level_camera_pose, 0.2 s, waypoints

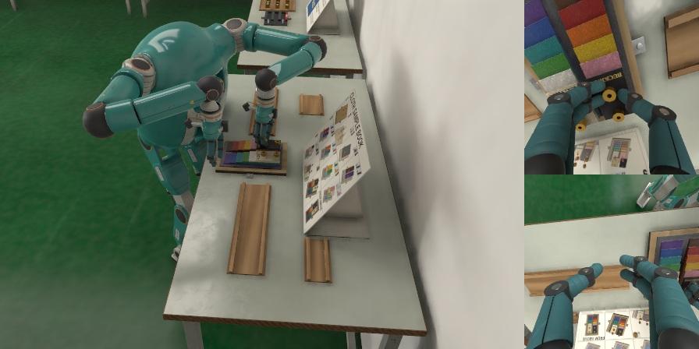R -135 815 1059, 1 100 0, 11 0 99, 23, tips 0 -21 145, 12 19 146, -12 20 147. L 19 902 1283, 0 100 0, 44 0 90, 17, tips 0 17 145, 12 -17 146, -12 -17 146. Base. Camera 1813, 1 64 77, 100 -1 0
R466704515501600500511500599023t500500500i500500500m500500500 L505726571500600500544500590017t500500500i500500500m500500500 B500500500

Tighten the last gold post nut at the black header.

R466704515501600500511500599024i500501500 L505725571500600500526500597018m500499500
